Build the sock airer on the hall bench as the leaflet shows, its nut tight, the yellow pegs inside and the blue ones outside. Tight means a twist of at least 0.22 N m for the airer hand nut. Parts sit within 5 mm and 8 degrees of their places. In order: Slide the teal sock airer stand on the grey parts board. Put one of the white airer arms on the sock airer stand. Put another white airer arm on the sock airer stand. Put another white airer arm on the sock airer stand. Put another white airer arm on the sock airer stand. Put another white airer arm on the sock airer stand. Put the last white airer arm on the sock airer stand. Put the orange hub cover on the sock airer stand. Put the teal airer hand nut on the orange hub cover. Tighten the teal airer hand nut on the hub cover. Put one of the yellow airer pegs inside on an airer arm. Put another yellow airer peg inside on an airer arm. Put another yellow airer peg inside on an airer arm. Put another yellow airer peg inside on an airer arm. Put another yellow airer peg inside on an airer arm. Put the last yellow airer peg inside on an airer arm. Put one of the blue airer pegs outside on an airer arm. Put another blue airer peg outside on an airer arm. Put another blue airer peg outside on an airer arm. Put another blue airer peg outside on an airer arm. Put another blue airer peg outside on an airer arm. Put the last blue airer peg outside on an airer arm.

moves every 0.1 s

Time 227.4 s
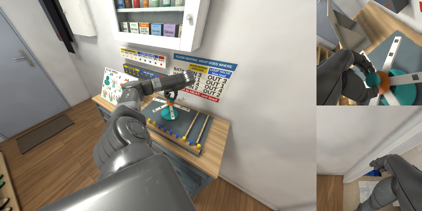C540 R643508245499600500591500542096t515488623i521606624m504606625r487607622l472604602e595510180 L524616404500600500578500437029t515477624i524433626m507434626r490459566l479461559e470573360 E565540

L500499498500516500500t501488498i499506498m500503498r500500497l500500497
L500499499500532500500i499507498m500505498l501500497
L499499499500548500500t500488498i499508498m499506498r500500497
L499499499500560499500r500500497l501499498
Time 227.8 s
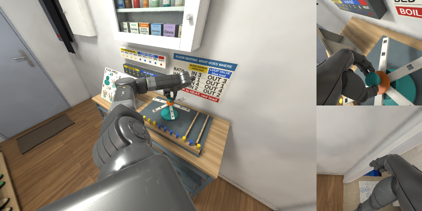C540 R643508245499600500591501542096t515488623i521606624m504606625r487607622l472604602e595510180 L524616404500600500549500413026t515475624i524434625m506434625r490459563l479461556e460567359 E565540

L499499498500564499500l500500498
L500499498499564500500t500488497r500500497l500500498
L499500497499563500500r500500497l500500498
L499500498500554499500
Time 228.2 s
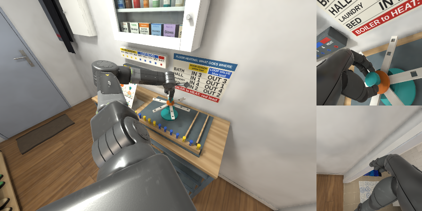C540 R643508245499600500591500542096t515488623i521606624m504606625r487607622l472604602e596510180 L524616404499600499467499405026t515475624i524434626m506434625r490460559l479460554e445546353 E565540

L499499498500543499500r500499497l500499498e493472491
L499499498500535499500
L499499498500532500500
L499499499500531499500t500490498i499509498r499499499l500499499
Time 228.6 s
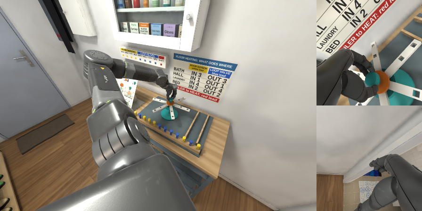C540 R643508245499600500591501542096t515488623i521606624m504606625r487607622l472604602e595510180 L524616403499600500425499434026t515474624i524433626m505434625r490459557l478459552e443539351 E565540

L499499499500531500500
L499499499500532500500
L499499499499533500500
L499500499499537500500
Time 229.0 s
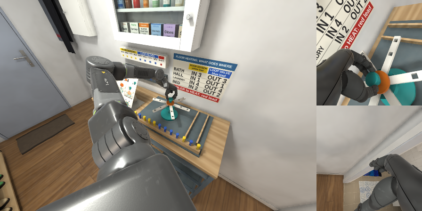C540 R643508245499600500591501542096t515488623i521606624m504606625r487607622l472604602e595510180 L524616404499600500405500470026t515475624i524434626m506434625r490458556l478458551e443545352 E565540

L499499498499544500500
L499499498500550500500
L499499499500556500500
L499500499500557500500t499493499i499506499m501504499r500499500
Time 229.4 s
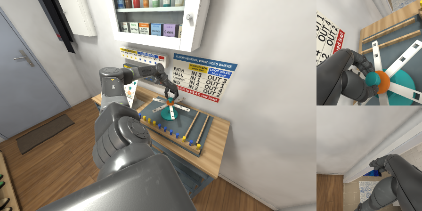C540 R643508245499600500591500542096t515488623i521606624m504606625r487607622l472604602e595510180 L524616404500600501405500532026t515474624i524434626m506434625r490458556l478458551e452558357 E565540

L499500498499547500500t500498500i500502500m500501500
L499499498499531500500t500501500i500499500m500499500r500501500
Lt500501500m499498500r500501500
L499500498500501501500t500502500i500498500m500498500
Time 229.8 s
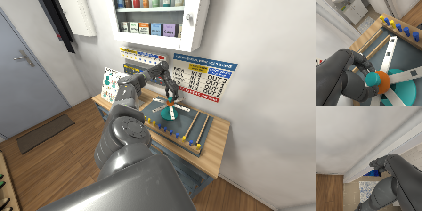C540 R643508245499600500591501542096t515488623i521606624m504606625r487607622l472604602e595510180 L524616404501600500430501571029t516476625i524432626m505433625r490458556l478458551e467567360 E565540

L499499498500490501500t500502500i500497500m500497500
L499499499500479501500t500506500i500492500m500494500r500500502l500501501
L499498499501462500500i499493499m500493500r500501504l501502503
L499498499501449500500m501495500l501502505
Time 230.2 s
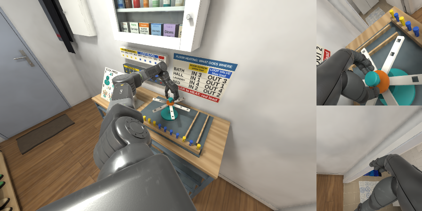C540 R643508245499600500591501542096t515488623i521606624m504606625r487607622l472604602e595510180 L524617404500600500414500551040t515481625i524426626m505427626r490459558l478459552e458563359 E565540

L499497498500443500500t500501500r500501506l500500504
L500498497500444499500l500500503e465455483
L500498497500451499500r500500504
L500498498500460499500r500500502l500500502
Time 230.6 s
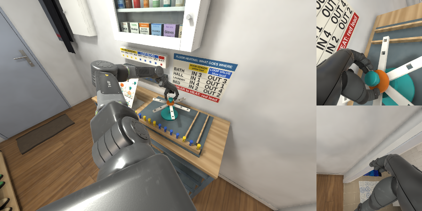C540 R643508245499600500591500542096t515488623i521606624m504606625r487607622l472604602e596510180 L524617404499600500402499482043t515482625i523424625m506425626r490460564l478460557e444547353 E565540

L500498499500466499500r500500502
L501498500501468499500l500500502
L501498499501469500500e507473497
L501498498500469500500e508480499
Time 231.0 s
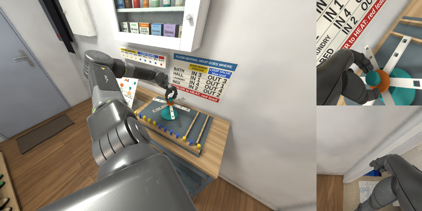C540 R643508245499600500591501542096t515488623i521606624m504606625r487607622l472604602e596510180 L524616404499600500418499442042t515482625i523424625m506425626r490460566l478460559e444537351 E565540

L501499497500469500500i500501500l501501501e503497501
L501498499500469499500e496515502
L500499500501464499500e496530505
L500499500500452500500
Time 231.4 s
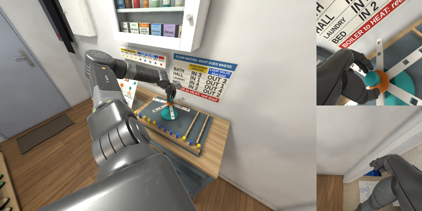C540 R643508245499600500591501542096t515488623i521606624m504606625r487607622l472604602e595510180 L524617404500600499449499414042t515482625i523425625m506425626r490460566l479461560e444540352 E565540

L501498500501442500500
L501498499501436501500
L500499499501435501500
L500499498500436501500e553561513
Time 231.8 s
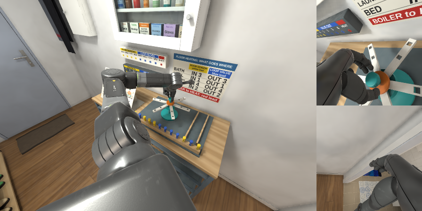C540 R643508245500600500591500542096t515488623i521606624m504606625r487607622l472604602e596510180 L524616404501600500525500403042t515482625i523425625m506425626r490460566l479461560e454560358 E565540

L499499498499443501500t500494500i500505500m500505500
L500499497499458501500
L499500497499474501500i500505500m500506500e525513502
L499499497500488501500t500495500i500505500m500506500
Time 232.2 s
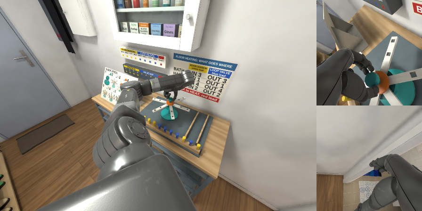C540 R643508245499600500591501542096t515488623i521606624m504606625r487607622l472604602e595510180 L524616404501600500575500434032t515477625i523430625m506430626r490460566l479461560e469573359 E565540

Lt500495500i500505500m500506500
Lt499500500i500505500m500506500
Lt499497499i500501500m500502499
Lt500492498i500502499m500503498r500500499l500500499
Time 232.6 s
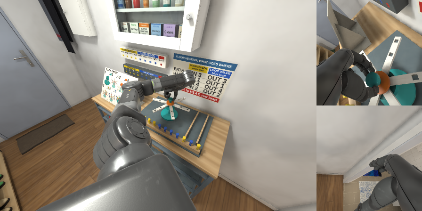C540 R643508245499600500591500542096t515488623i521606624m504606625r487607622l472604602e595510180 L524616404500600500577500437028t515476625i524433626m507434626r490460566l479461560e470573360 E565540

Lt501486497i499504499m500504498r500500497l500500497
L500499498500504500500m499505498l501500497
L499499499500511500500i499506499m499506498r500500497
L499499499500525500500t500488497r500500497l501499497
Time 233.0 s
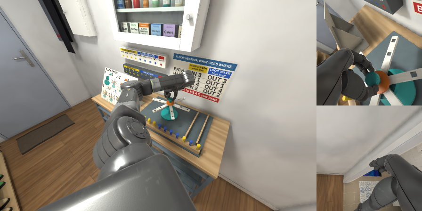C540 R643508245499600500591501542096t515488623i521606624m504606625r487607622l472604602e595510180 L524616404500600500571500430026t516474625i523433626m506433625r490460563l479461557e468573360 E565540

L499499499500543500500
L499499499500557499500r500500497
L499499499500563499500r500500497l500500498
L499499498500563500500
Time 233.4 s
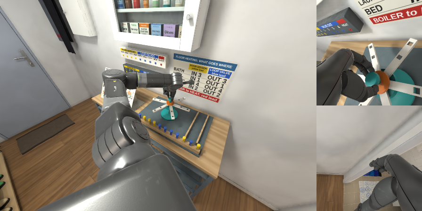C540 R643508246499600500591501542096t515488623i521606624m504606625r487607622l472604602e595510181 L524616404500600500507500400026t516475625i523433626m506434625r490460559l479460554e452558357 E565540

L499499498500561500500r500499497l500500498e469449483
L499500498499557500500
L499499498499547499500e488471489
L499499498500538499500t499488497r500499499l500499499e498475494
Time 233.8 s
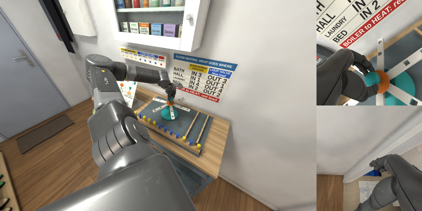C540 R643508245499600500591501542096t515488623i521606624m504606625r487607622l472604602e595510180 L524616403499600499441499419026t516474624i524433626m506433625r490459557l479460552e443542352 E565540

L499499499500533499500
L499499499500531499500
L499499499500531499500t499489497i499507498m501506498r499498499l500499499
L499499499500532500500
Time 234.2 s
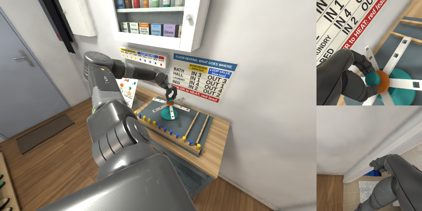C540 R643508245499600500591501542096t515488623i521606624m504606625r487607622l472604602e595510180 L524616404500600500413500450026t516474624i524433626m506433625r490458556l478459551e442540351 E565540

L499500499500533500500
L500499499500534500500
L500499499500540500500
L500499499499547500500
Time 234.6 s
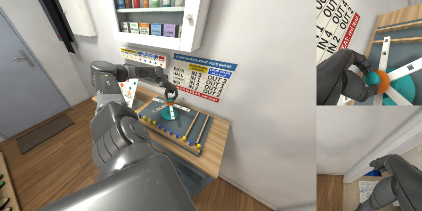C540 R643508245499600500591500542096t515488623i521606624m504606625r487607622l472604602e596510180 L524616404499600501400499496026t516474624i524433625m507433625r490457556l478458551e444548353 E565540

L500499499499554500500
L500499499500559500500
L500499498500554500500t499494499i500503499m500503499
L500499498499541500500t499500500i500501500m500501500
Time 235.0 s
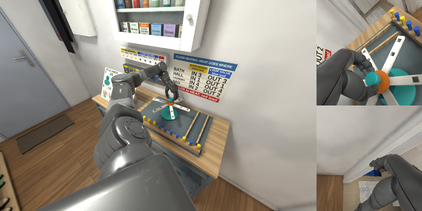C540 R643508245500600500591500542096t515488623i521606624m504606625r487607622l472604602e595510180 L524616404501600501422500562026t516474624i524433625m507433625r490457556l478458551e460564359 E565540

L499499498499524501500t500501500i500499500m500499500
L499499498500509501500t500501500i500498500m500498500
L499499498500496501500t500502500i500497500m500497500
L499499498500486500500t500502500i500497500m500497500
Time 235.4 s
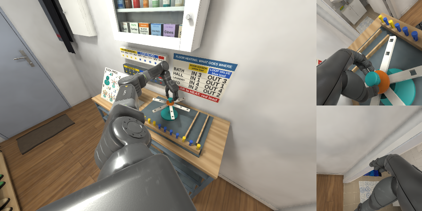C540 R643508245499600500591501542096t515488623i521606624m504606625r487607622l472604602e595510180 L524617404500600500428500569031t516476624i524430625m507430625r490457556l478458551e467567360 E565540

L499499499500472500500t499507500i500494500m500494500r500501504l500501503
L499498499500456500500t499505500
L499497498500445500500r500502507l501502506
L499497497500442500500l501501504
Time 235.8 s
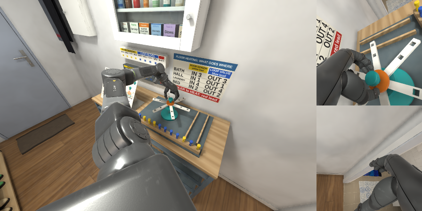C540 R643508245499600500591501542096t515488623i521606624m504606625r487607622l472604602e596510180 L524617404499600500402499519042t515481624i524425625m507425625r490459561l478460555e452557357 E565540

L500498497500446499500r500499503l500500503e469459484
L501498498501455499500r500500502l500500502
L501498499501462499500r500500502
L500499500501467499500
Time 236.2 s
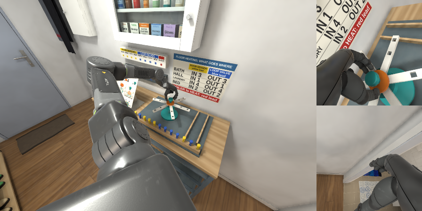C540 R643508245499600500591501542096t515488623i521606624m504606625r487607622l472604602e596510180 L524617404499600500408499462042t515482624i524425625m507425625r490459565l478460558e443544352 E565540

L500499499500468499500l501500501
L501498498500469499500r500501501
L501498498500470500500
L501498498500470500500l500501501e500504501
